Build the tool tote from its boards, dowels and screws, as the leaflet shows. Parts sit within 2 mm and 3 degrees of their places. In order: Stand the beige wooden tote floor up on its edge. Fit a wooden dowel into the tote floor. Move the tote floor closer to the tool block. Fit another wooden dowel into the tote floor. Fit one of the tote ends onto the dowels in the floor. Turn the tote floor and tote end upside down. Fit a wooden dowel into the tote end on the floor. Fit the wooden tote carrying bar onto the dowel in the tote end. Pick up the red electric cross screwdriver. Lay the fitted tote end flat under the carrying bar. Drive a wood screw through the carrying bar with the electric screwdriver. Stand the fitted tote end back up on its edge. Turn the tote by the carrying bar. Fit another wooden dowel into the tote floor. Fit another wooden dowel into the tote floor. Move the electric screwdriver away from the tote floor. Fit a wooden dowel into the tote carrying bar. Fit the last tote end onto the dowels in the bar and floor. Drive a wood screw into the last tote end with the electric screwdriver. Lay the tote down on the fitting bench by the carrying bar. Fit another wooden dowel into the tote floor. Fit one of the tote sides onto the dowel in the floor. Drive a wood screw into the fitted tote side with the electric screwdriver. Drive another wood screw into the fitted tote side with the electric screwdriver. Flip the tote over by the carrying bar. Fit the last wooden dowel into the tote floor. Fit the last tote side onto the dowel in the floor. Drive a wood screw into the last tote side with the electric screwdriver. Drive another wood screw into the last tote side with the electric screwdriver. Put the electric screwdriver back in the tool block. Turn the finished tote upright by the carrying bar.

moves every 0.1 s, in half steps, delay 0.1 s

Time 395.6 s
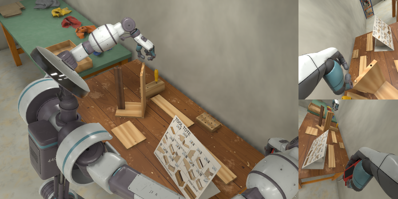C541 R629757449500600500499500600034t507529651i530580653m507588654e545719357 L497765656504599512406499535006t524461633i527423636m509446592e373749625

L558450466537502490500e519482504
L561448465538502489500e522480504
L559448467538504489500
L559450467537504490500
L561452468537504490500
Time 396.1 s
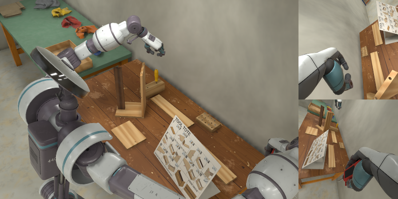C541 R629757448500600500499500600034t507529651i530580653m507588654e545719357 L511752649512591541407496536005t524460633i527423636m509446592e379746626

L571460465538504489500
L583470459537504487500
L592492453530502490500
L597516453522500491500
L598536455515500494500
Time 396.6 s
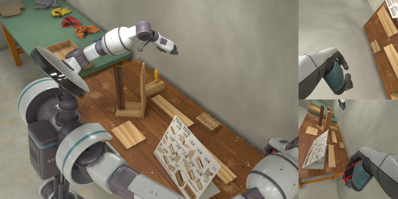C541 R629757448500600500499500600034t507529651i530580653m507588654e545719357 L531744640520574565407493537005t524460633i527423636m509446592e392745625

L595552459506500495500e573524482
L591560461501498496500
L587564463501498496500
L589566461501498496500
L589566461499498494500
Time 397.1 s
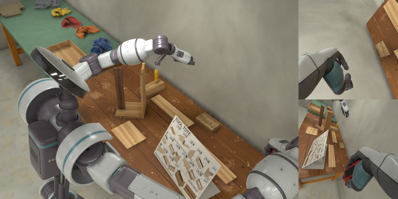C541 R629757449500600499499501600034t507529651i530580653m507588654e545719357 L555757630522570568406495535005t524460633i527423636m509446592e412751620

L590566459
L589566461498500496500
L589566461498500496500
L586566462498498496500e569524457
L586566462499498494500
